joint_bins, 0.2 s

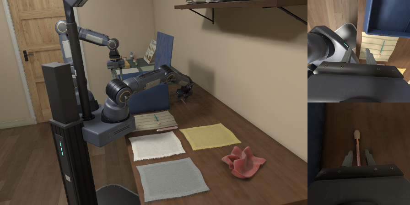R joints 7 83 9 33 13 43 -74, 765 -93 21, 40 54 -74, 81 -59 0, 36. L joints -48 8 -6 118 -15 68 103, 282 63 282, 0 0 -100, 80 -60 0, 40. Torso joints 545. Base. Camera -830 -1298 711, 68 65 -33, 66 -74 -8

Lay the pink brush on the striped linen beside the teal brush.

128 129 128 127 128 128 128 84 128 128 128 128 128 128 128 93 128 128 128 128
